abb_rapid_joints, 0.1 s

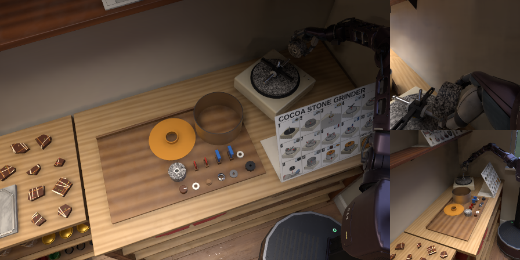R joints -8 118 -65 65 60 51 99, 344 -658 216, 47 27 -84, 80 -52 28, 62, tips 13 2 105, 20 76 106, 5 76 105, -9 36 47, -18 35 43. Torso joints 631. Base. Camera 427 269 1156, 20 -43 -88, -95 -29 -7
MoveAbsJ [-8.5,118.2,-64.6,65.2,60.2,50.9,99.4], vmax, fine, tool0;
g_MoveTo 61.6;
Set_thumb [13.0,1.8,104.6];
Set_index [19.9,76.3,105.7];
Set_middle [5.3,75.7,105.3];
Set_ring [-8.8,36.0,47.0];
Set_little [-18.3,34.8,42.6];
Set_torso [631.2];
Set_base [0.0,0.0,0.0];

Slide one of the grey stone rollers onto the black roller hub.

MoveAbsJ [-8.9,113.4,-63.5,61.0,61.5,49.1,100.8], vmax, fine, tool0;
g_MoveTo 46.8;
Set_thumb [14.8,26.2,102.8];
Set_index [18.8,65.6,105.9];
Set_middle [5.3,63.3,103.5];
Set_ring [-8.9,36.2,46.9];
Set_little [-18.0,34.8,42.6];
